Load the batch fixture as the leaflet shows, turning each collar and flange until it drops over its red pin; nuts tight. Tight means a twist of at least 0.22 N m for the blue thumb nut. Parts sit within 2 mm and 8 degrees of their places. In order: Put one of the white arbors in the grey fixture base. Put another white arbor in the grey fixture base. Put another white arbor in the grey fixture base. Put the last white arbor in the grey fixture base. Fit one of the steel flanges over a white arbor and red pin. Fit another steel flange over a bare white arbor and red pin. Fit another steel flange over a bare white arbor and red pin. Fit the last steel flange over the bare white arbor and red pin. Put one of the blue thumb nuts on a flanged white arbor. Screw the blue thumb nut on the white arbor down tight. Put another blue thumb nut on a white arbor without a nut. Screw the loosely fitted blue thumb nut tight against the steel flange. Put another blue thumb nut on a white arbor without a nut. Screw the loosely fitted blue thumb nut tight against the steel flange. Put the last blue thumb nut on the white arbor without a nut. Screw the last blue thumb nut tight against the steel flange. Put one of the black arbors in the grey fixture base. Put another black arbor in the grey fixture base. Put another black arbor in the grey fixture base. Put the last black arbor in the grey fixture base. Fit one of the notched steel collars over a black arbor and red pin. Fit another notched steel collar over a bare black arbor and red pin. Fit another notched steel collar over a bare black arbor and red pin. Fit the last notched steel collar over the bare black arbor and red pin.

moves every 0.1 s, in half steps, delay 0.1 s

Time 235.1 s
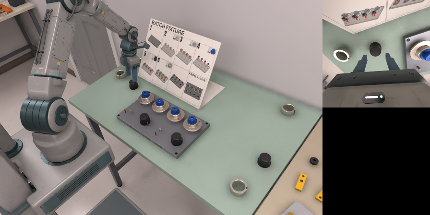C543 R441698523488599493552500415055e413577477

R499500498
hold
R500508500
R497522503
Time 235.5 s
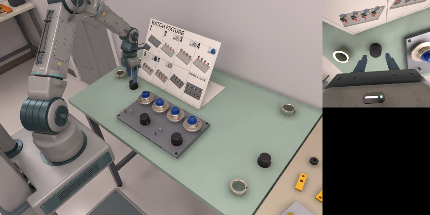C543 R441699523488599493553501415055e413578477

R497534503
R499538502
R500530500
R500518500
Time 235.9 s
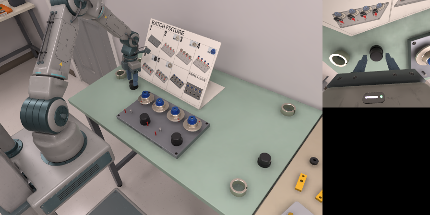C543 R441705523488599493553501415055e415582480

R500508500500500500460
R500504500500500500460
R500500500500500500460
R499500498500500500490
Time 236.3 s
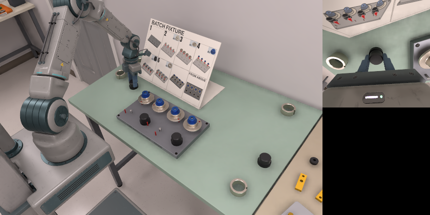C543 R441707524488599493553501415038e415583480

R499486498500500500490
R502460499500500500490
R503428495
R502400485
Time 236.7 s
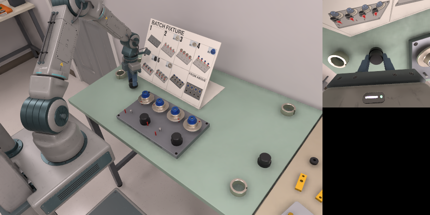C543 R441702523488599493553501415038e413578477

R502404458
R504434422
R508468391
R509488374
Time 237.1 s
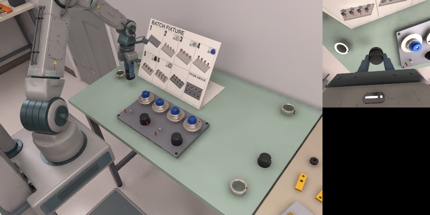C543 R441685512488599493553501415038e411564463

R509496366
R508500364
R507508375
R506524392
